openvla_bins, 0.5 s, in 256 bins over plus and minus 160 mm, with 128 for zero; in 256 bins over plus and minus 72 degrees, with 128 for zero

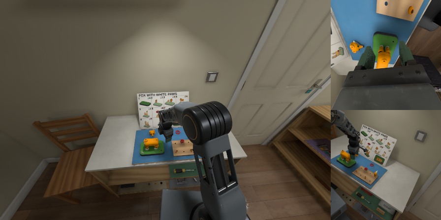R 3 172 743, 0 75 66, 45 59 -67, 61. Base. Camera 761, 0 -75 -66

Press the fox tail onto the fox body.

233 120 145 128 88 93 105 128 128 128
